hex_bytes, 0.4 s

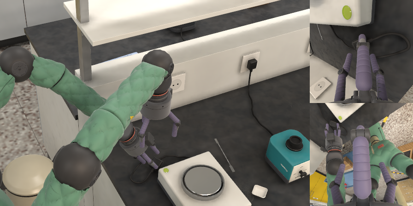R 41 1013 1038, 0 100 0, 46 0 -89, 102. L 45 1293 1204, 51 85 15, -50 43 -75, 53. Camera 1351, 3 65 76, 100 -4 0

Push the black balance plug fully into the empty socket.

8008008008008008000007FD8088838008008007A7
